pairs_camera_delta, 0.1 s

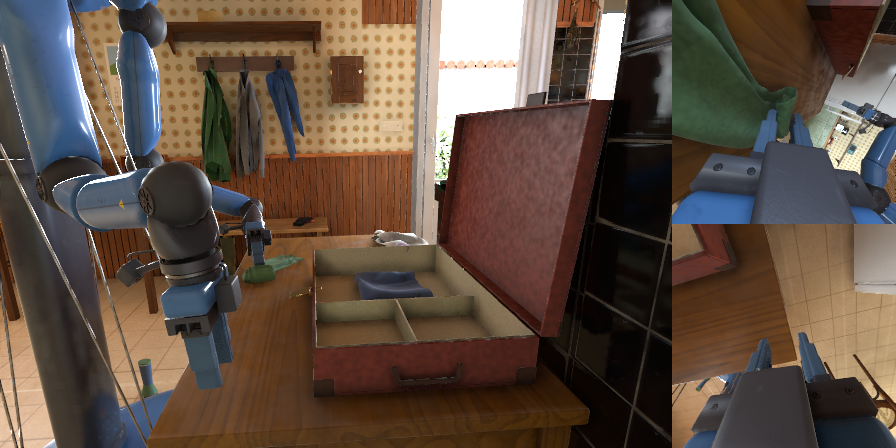R -155 181 477, 11 96 24, 0 24 -97, 40. L -211 112 1023, 26 71 -65, 13 -70 -70, 22. Base. Camera 388, -2 -97 -24

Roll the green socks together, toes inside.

L: position x=+0 y=-1 z=+1 | base forward=+0 left=+0 turn_left=+0.0
